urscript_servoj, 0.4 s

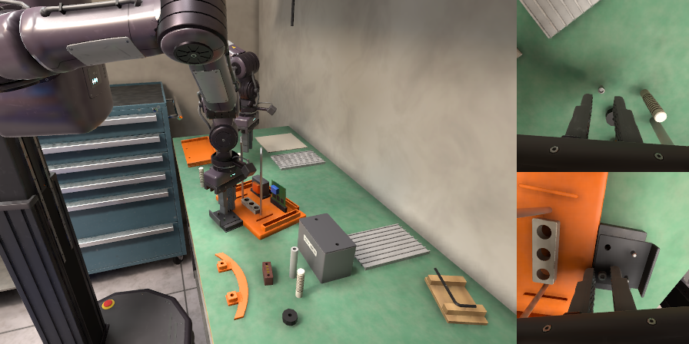R joints 101 17 -130 104 -53 1 44, 411 -75 853, 0 0 -100, -76 -65 0, 18. L joints 100 41 -124 90 -63 7 -71, 511 246 886, 0 0 -100, -50 -87 0, 24. Torso joints 770. Base. Camera 373 -787 1329, 15 87 -46, 99 -17 0
servoj([1.7549, 0.2950, -2.2610, 1.8224, -0.9169, 0.0220, 0.7642]) # right
rq_move(214) # right
servoj([1.7375, 0.7069, -2.1587, 1.5753, -1.0929, 0.1221, -1.2323]) # left
rq_move(200) # left
set_torso([0.770])
set_base([0.000, 0.000, 0.0000])

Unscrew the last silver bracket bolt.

servoj([1.6523, 0.3607, -2.1365, 1.7992, -1.0310, -0.0393, 1.4617]) # right
servoj([1.7335, 0.7055, -2.1598, 1.5727, -1.0893, 0.1206, -1.2331]) # left
set_torso([0.772])
set_base([0.000, 0.000, -0.0002])
